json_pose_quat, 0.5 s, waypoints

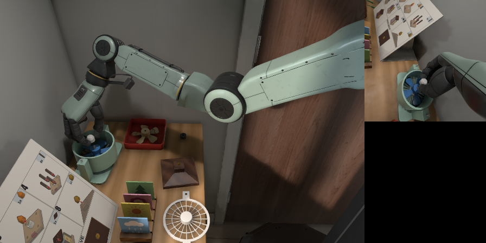R 764 -156 873, 0 0 -100, 72 70 0, 15, tips 20 39 148, 31 73 150, 8 72 149, -13 49 72. Base. Camera 468 411 1426, 3 -76 -65, -100 -4 0
{"arm": {"position": [0.764, -0.156, 0.873], "rotation": [0.001, 0.389, 0.921, 0.002], "gripper": 0.015, "thumb": [0.020, 0.039, 0.148], "index": [0.031, 0.073, 0.150], "middle": [0.008, 0.072, 0.149], "ring": [-0.013, 0.049, 0.072]}, "base": [0.000, 0.000, 0.000]}

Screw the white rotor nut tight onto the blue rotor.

{"arm": {"position": [0.763, -0.163, 0.851], "rotation": [0.001, 0.368, 0.930, 0.002], "gripper": 0.000, "thumb": [0.020, 0.043, 0.147], "index": [0.030, 0.070, 0.149], "middle": [0.008, 0.070, 0.148]}}
